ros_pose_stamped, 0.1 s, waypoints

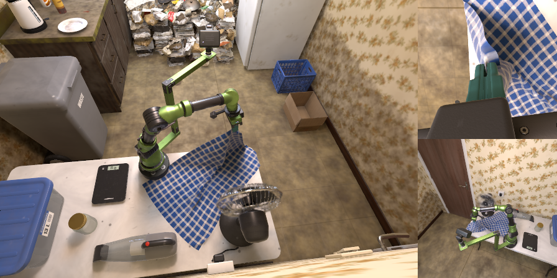R 288 331 1018, 17 12 -98, 82 -57 7, 2. Camera 534 -223 1819, -32 44 -84, 78 62 3
pose: {position: {x: 0.2878, y: 0.3306, z: 1.0182}, orientation: {x: -0.879, y: -0.465, z: -0.104, w: 0.015}}
gripper: {position: 0.0022}

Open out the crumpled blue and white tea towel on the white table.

pose: {position: {x: 0.3693, y: 0.3281, z: 0.9254}, orientation: {x: -0.860, y: -0.503, z: -0.088, w: 0.009}}
gripper: {position: 0.0000}
